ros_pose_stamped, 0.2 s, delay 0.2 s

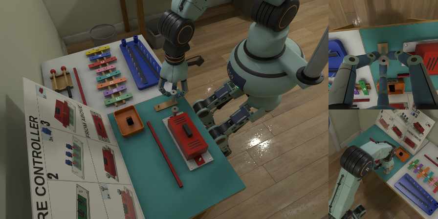R 388 106 864, 0 0 -100, 50 87 0, 19, tips 0 -16 146, 15 9 146, -16 9 146. Camera 573 555 1420, -19 -56 -81, -94 33 -1
pose: {position: {x: 0.3878, y: 0.1055, z: 0.8638}, orientation: {x: 0.258, y: 0.966, z: 0.001, w: 0.002}}
gripper: {position: 0.0187}
thumb: {thumb_x: 0.0000, thumb_y: -0.0164, thumb_z: 0.1458}
index: {index_x: 0.0154, index_y: 0.0092, index_z: 0.1458}
middle: {middle_x: -0.0155, middle_y: 0.0086, middle_z: 0.1460}

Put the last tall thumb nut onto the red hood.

pose: {position: {x: 0.3874, y: 0.1054, z: 0.8789}, orientation: {x: 0.258, y: 0.966, z: 0.001, w: 0.002}}
gripper: {position: 0.0039}
thumb: {thumb_x: 0.0000, thumb_y: -0.0045, thumb_z: 0.1397}
index: {index_x: 0.0013, index_y: 0.0003, index_z: 0.1378}
middle: {middle_x: 0.0006, middle_y: 0.0000, middle_z: 0.1369}
